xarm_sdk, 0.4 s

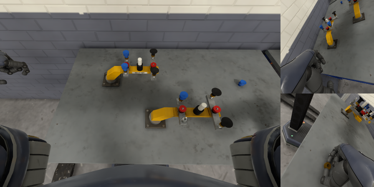R 181 -621 -5, 0 0 -100, 18 98 0, 9, tips 17 28 106, 18 60 107, 6 44 72, -10 40 64, -21 39 58. L 363 453 236, 0 0 -100, -57 82 0, 33, tips 15 -14 109, 15 -80 110, 6 -43 74, -10 -40 66, -22 -39 59. Base. Head 0 60. Camera 98 -1 593, 50 0 -87, 0 -100 0
right.set_servo_cartesian([181.2, -621.3, -5.0, -180.0, 0.0, 169.7])
right.set_gripper_position(80)
right.move_thumb(16.9, 27.6, 105.8)
right.move_index(18.5, 59.8, 106.5)
right.move_middle(6.2, 43.5, 72.2)
right.move_ring(-9.8, 40.1, 64.3)
right.move_little(-21.1, 39.1, 58.0)
left.set_servo_cartesian([363.5, 452.7, 236.5, 179.8, 0.1, -145.3])
left.set_gripper_position(294)
left.move_thumb(15.1, -13.6, 109.4)
left.move_index(15.3, -80.3, 109.8)
left.move_middle(6.2, -43.5, 74.0)
left.move_ring(-9.8, -40.0, 65.8)
left.move_little(-21.5, -38.6, 59.3)
base.move(0.0, 0.0, 0.0)
head.move(0.0, 60.1)

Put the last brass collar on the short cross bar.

right.set_servo_cartesian([180.9, -621.5, -2.8, -180.0, 0.0, 169.7])
right.set_gripper_position(0)
right.move_thumb(17.7, 30.9, 105.3)
right.move_index(19.1, 55.7, 106.3)
right.move_middle(6.2, 43.5, 67.8)
right.move_ring(-9.7, 40.1, 60.3)
right.move_little(-20.1, 39.1, 55.0)
left.set_servo_cartesian([363.5, 452.8, 236.6, 179.8, 0.1, -145.3])
left.set_gripper_position(296)
left.move_thumb(15.1, -13.3, 109.7)
left.move_index(14.8, -80.4, 109.8)
left.move_middle(6.3, -43.5, 74.5)
left.move_little(-21.3, -38.6, 59.4)
base.move(0.0, -0.2, 0.0)
